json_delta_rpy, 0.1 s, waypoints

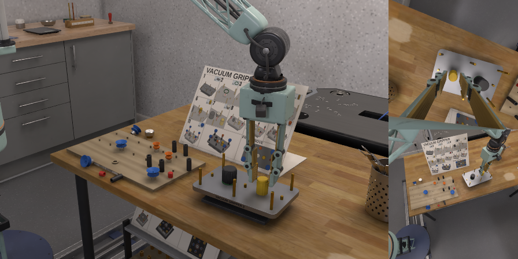R 987 378 107, 1 0 -100, -97 -23 -1, 43. Base. Camera 1532 -523 650, -61 70 -37, 75 66 0

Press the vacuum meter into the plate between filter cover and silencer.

{"arm": {"position": {"x": 0.2, "y": 0.1, "z": 27.1}, "rotation": {"roll": -0.2, "pitch": 0.5, "yaw": 0.5}}, "base": {"forward": 0.0, "left": -0.1, "turn_left": 0.0}}
